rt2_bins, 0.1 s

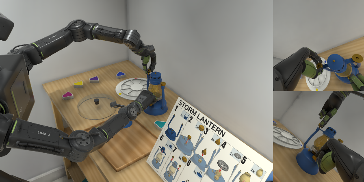R 616 218 68, 42 56 -72, 43 57 70, 0, tips 21 44 81, 17 48 125, 6 44 74, -10 40 66, -22 38 60. L 625 316 194, 0 0 -100, -72 -70 0, 15, tips 14 -30 124, 23 -58 125, 5 -62 125, -10 -43 56, -22 -42 51. Base. Camera 482 -962 870, 5 85 -53, 100 -7 -2

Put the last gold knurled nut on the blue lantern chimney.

0 128 128 128 128 128 128 255 128 128 128 128 128 128 128 128 128 128 128 128 128 128 128 128 128 127 128 128 128 254 128 128 128 128 128 128 128 128 128 128 128 128 128 128 128 128 128 128
